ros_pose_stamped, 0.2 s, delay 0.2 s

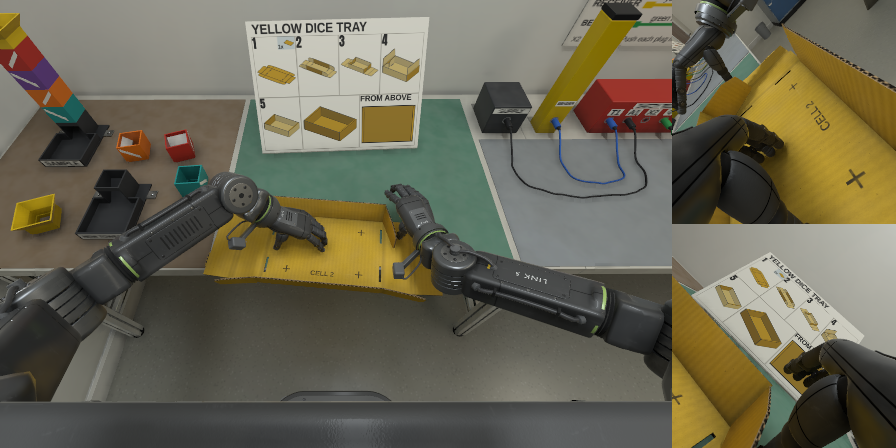R 510 -128 857, 54 16 -83, 79 24 56, 81, tips 13 -11 103, 17 88 105, 3 90 105, -10 90 102, -24 88 86. L 453 79 814, 1 -2 -100, 2 100 -2, 81, tips 13 11 103, 18 -89 104, 3 -90 105, -11 -90 102, -24 -88 86. Base. Head 0 57. Camera 121 0 1425, 54 0 -84, 0 -100 0
right_pose: {position: {x: 0.5101, y: -0.1277, z: 0.8566}, orientation: {x: 0.570, y: 0.767, z: 0.236, w: 0.177}}
right_gripper: {position: 0.0806}
right_thumb: {thumb_x: 0.0131, thumb_y: -0.0107, thumb_z: 0.1032}
right_index: {index_x: 0.0174, index_y: 0.0878, index_z: 0.1047}
right_middle: {middle_x: 0.0034, middle_y: 0.0900, middle_z: 0.1053}
right_ring: {ring_x: -0.0103, ring_y: 0.0896, ring_z: 0.1022}
right_little: {little_x: -0.0239, little_y: 0.0881, little_z: 0.0856}
left_pose: {position: {x: 0.4528, y: 0.0791, z: 0.8139}, orientation: {x: 0.008, y: 1.000, z: -0.008, w: 0.004}}
left_gripper: {position: 0.0806}
left_thumb: {thumb_x: 0.0130, thumb_y: 0.0107, thumb_z: 0.1032}
left_index: {index_x: 0.0177, index_y: -0.0890, index_z: 0.1039}
left_middle: {middle_x: 0.0034, middle_y: -0.0898, middle_z: 0.1054}
left_ring: {ring_x: -0.0106, ring_y: -0.0900, ring_z: 0.1021}
left_little: {little_x: -0.0237, little_y: -0.0879, little_z: 0.0857}
base: {forward: 0.0000, left: 0.0000, turn_left: 0.000}
head: {pan: -0.001, tilt: 1.001}

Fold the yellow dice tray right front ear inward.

right_pose: {position: {x: 0.4310, y: -0.1826, z: 0.8555}, orientation: {x: 0.570, y: 0.767, z: 0.235, w: 0.177}}
right_thumb: {thumb_x: 0.0129, thumb_y: -0.0106, thumb_z: 0.1036}
right_index: {index_x: 0.0174, index_y: 0.0894, index_z: 0.1045}
right_middle: {middle_x: 0.0033, middle_y: 0.0900, middle_z: 0.1054}
right_ring: {ring_x: -0.0104, ring_y: 0.0897, ring_z: 0.1021}
right_little: {little_x: -0.0233, little_y: 0.0881, little_z: 0.0854}
left_pose: {position: {x: 0.4518, y: 0.0792, z: 0.8090}, orientation: {x: 0.007, y: 1.000, z: 0.002, w: 0.002}}
left_gripper: {position: 0.0801}
left_thumb: {thumb_x: 0.0130, thumb_y: 0.0104, thumb_z: 0.1036}
left_index: {index_x: 0.0177, index_y: -0.0898, index_z: 0.1037}
left_middle: {middle_x: 0.0026, middle_y: -0.0870, middle_z: 0.1069}
left_ring: {ring_x: -0.0106, ring_y: -0.0901, ring_z: 0.1021}
base: {forward: 0.0001, left: 0.0000, turn_left: 0.000}
head: {pan: 0.000, tilt: 1.001}
